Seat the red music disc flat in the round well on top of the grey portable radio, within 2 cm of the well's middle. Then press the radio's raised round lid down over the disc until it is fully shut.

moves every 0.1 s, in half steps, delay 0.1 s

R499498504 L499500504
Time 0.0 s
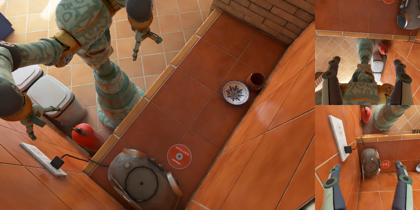C570 R426643288500600500560500580083t500451596i500549597e393631333 L489653354500600500440500420083t500550596i500451597e490639410

R499504504 L499504504
R500516506e505518497 L499516504e501518496
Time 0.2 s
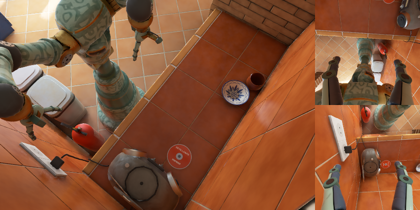C570 R426643288500600500560500580083t500450596i500549597e393631333 L489653354500600500440500420083t500550596i500451597e490640410

R499530504e507536498 L499532504e501536496
R500544503e504544498 L500544503e504546495
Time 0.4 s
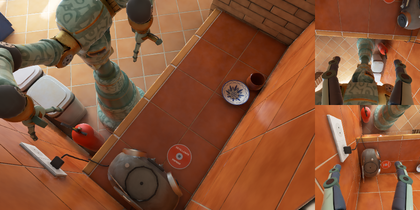C570 R426646288500600500560500580083t500450596i500549597e393632333 L489655354500600500440500420083t500550596i500451597e491641410

R500550503e497542497 L500550503e508546499
R499548504e497542497 L500550506e510546501
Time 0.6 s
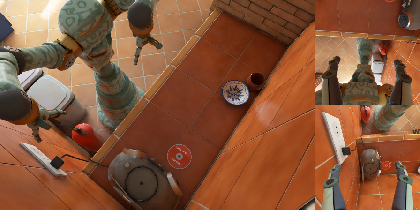C570 R426651288500600500560500580083t500450596i500549597e393637333 L489661353500600500440500420083t500550596i500451597e491646410

R499542504e503542497 L500542506e504544498
R500540506e504542498 L499538504e503544497
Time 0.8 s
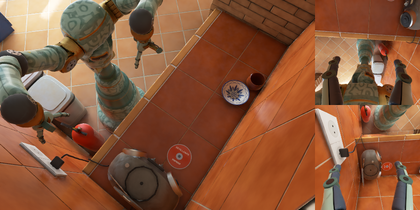C570 R426656288500600500560500580083t500450596i500549597e392641333 L489666353500600500440500420083t500550596i500451597e492650410

R499538504e504542498 L499540504e504542495
R499538504e504540498 L499540504e503542497
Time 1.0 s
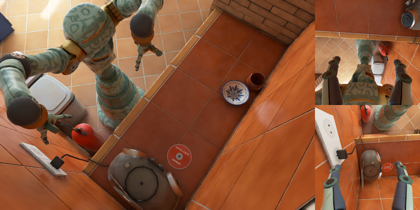C570 R426661288500600500560500580083t500450596i500549597e392646333 L489670353500600500440500420083t500550596i500451597e493655410

R498536506e504540498 L499536504e501542496
R498528506e510540498 L498528506e498540493
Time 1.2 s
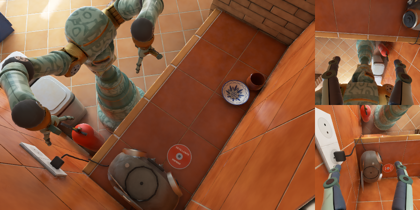C570 R426665288500600500560500580083t500450596i500549597e392650333 L489675353500600500440500420083t500550596i500451597e493659410

R498514506e513528498 L498514506e495526493
hold
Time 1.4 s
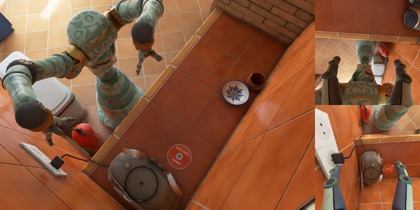C570 R426668288500600500560500580083t500450596i500549597e392654333 L489678354500600500440500420083t500550596i500451597e493663410

hold
hold
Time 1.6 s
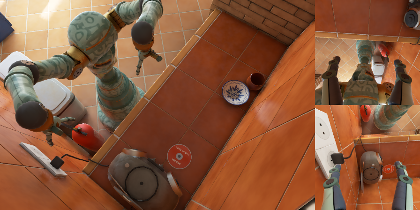C570 R426668288500600500560500580083t500450596i500549597e393656333 L489677354500600500440500420083t500550596i500451597e493665409

hold
R504516511497498495500t500501500i500498500
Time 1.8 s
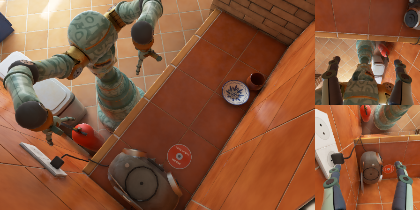C570 R426668288500600500560500580083t500450596i500549597e393655333 L489677354500600500440500420083t500550596i500451597e493664409

R509534521495496488500t500511500i500488500e447516497
R513552530491492479500t500512500e423528494
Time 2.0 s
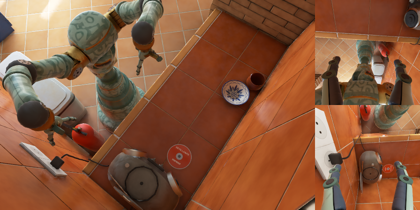C570 R426670289503600499559499581083t500451597i500548597e391655333 L489678354500600500440500420083t500550596i500451597e493664409

R518568537490490472500t500511500i500489500 L497500503
R521576542488490468500t500508499i500490499
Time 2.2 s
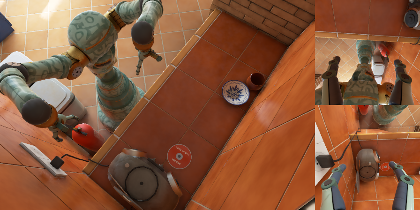C570 R428677292511599496556497583067t500461597i500538597e382658333 L489677354500600500440500420083t500550596i500451597e493664409

R522578545486488467500t500506500i500489500
R522580545488488468500t500505500i500489500
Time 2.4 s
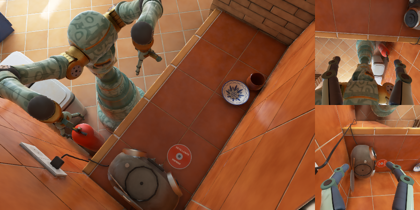C570 R431685296523597492553495585057t500465597i500533597e373663333 L489678354500600500440500420083t500550596i500451597e493664409

R522582545488488468500t500505500i500489500
R527584545488488468500t500506500i500495500
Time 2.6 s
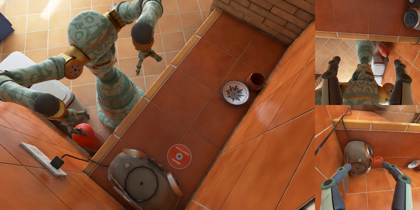C570 R433694300535593489548493587048t500468597i500527597e365670332 L489678354500600500440500420083t500550596i500451597e493665409

R534586543488488468500t500507500i500495500
R545586542489488467500t500508500
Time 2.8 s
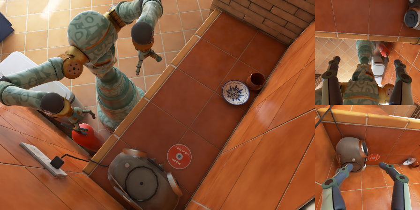C570 R437703305547587486543491590041t500472597i500523597e359678330 L489678354500600500440500420083t500550596i500451597e493665409

R553584543492488467500t500501500i500491499
R559580538494490468500t500512497i500478492
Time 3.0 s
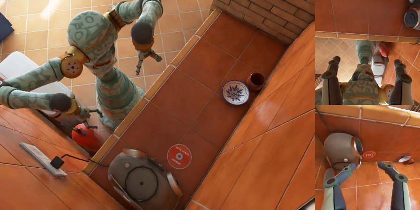C570 R441710308555582485540490591036t500475597i500522597e356684329 L489678354500600500440500420083t500550596i500451597e493665409

R563576534492490469500t500502500i500501500e523536462
R570574532495490472500t500502500i500506501e536564441
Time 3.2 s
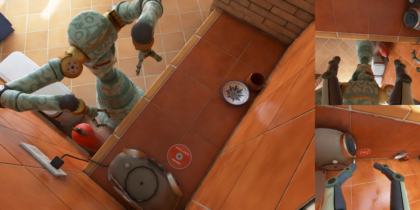C570 R449721312567573486533487593019t500480596i500510594e357688326 L489678354500600500440500420083t500550596i500451597e493665409

R573570529498492472500e551602433
R579564521498496475500e563660433
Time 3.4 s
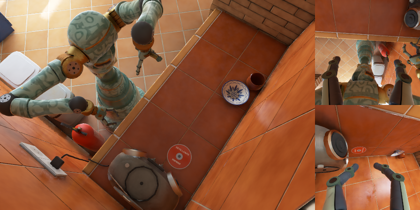C570 R457729316575565488528485595026t500480596i500517596e360694320 L489678354500600500440500420083t500550596i500451597e493665409

R585560513499500480500e583690453
R589556501499506489500e603678479
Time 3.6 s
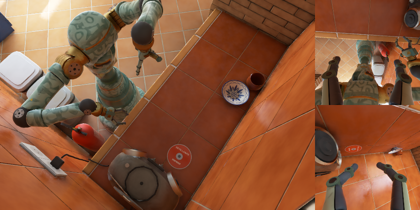C570 R466735317580558489526483595030t500479596i500520597e367709313 L489678353500600500440500420083t500550596i500451597e493665409

R594550492498510496500e615638496
R598540479502516504500e622596503
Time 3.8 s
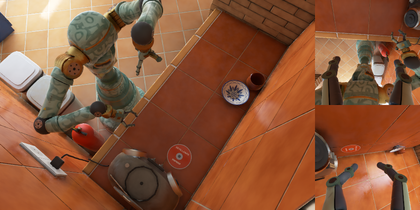C570 R475741317582556487528482594030t500479596i500520597e377729311 L489678353500600500440500420083t500550596i500451597e493665409

R594530468502522513500e622560506
R585520460503526518500e618530505
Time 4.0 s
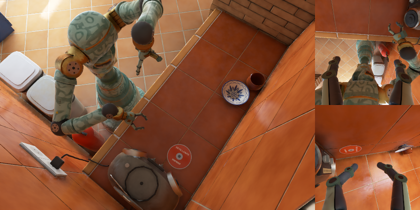C570 R486746314579558482534482592030t500479596i500520597e390740311 L489678354500600500440500420083t500550596i500451597e493665410

R576512455503526521500
R570506450503528524500
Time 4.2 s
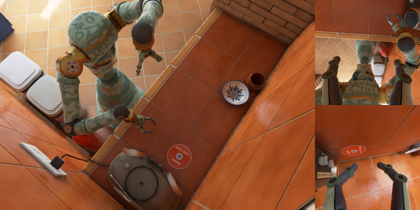C570 R495748309573564475544484588030t500479596i500520597e402743312 L489678354500600500440500420083t500550596i500451597e493664409

R567504447503528524500
R566508449503528524500
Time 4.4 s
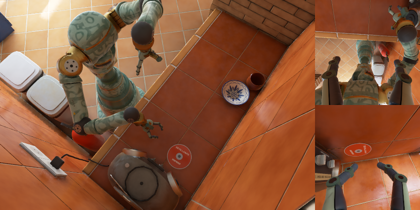C570 R502749303564571469555487583030t500479596i500520597e414743312 L489678354500600500440500420083t500550596i500451597e493665409

R562518450505526525500
R556532454503524524500
